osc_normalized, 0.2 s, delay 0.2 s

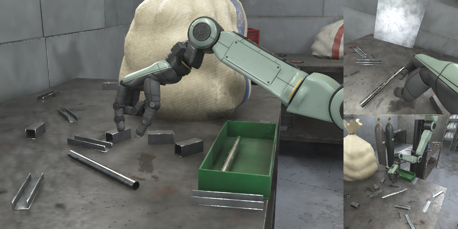R 484 -492 102, 34 13 -93, 54 -84 8, 17, tips 19 31 148, 20 81 151, 8 52 89, -14 49 79. Camera 839 339 373, -47 -84 -26, -87 49 -1

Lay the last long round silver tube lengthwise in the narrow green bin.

[0.065, -0.013, -0.003, -0.113, 0.065, 0.173, 0.65, 0.000, 0.000, 0.000, 0.000, 0.000, 0.000, 0.000, 0.000, 0.000, 0.000, 0.000, 0.000]
